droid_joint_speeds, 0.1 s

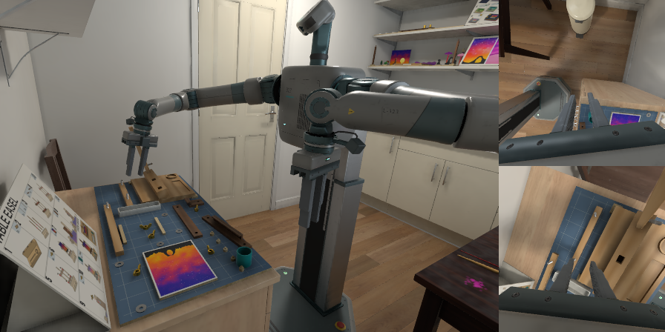R joints 73 55 -81 100 70 -78 -61, 655 -361 925, 23 0 -97, -93 -28 -22, 39. L joints 83 78 -83 137 89 -91 -16, 395 378 1016, 0 0 -100, 97 26 0, 30. Torso joints 763. Base. Camera 827 788 1324, -51 -80 -31, -85 52 5

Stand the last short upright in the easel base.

[-0.01, -0.58, -0.02, -1.06, 0.30, -0.32, 0.17, 0.69, 0.00, 0.00, 0.00, 0.01, 0.00, 0.00, 0.00, 0.77, 0.000, 0.000, 0.000, 0.00]
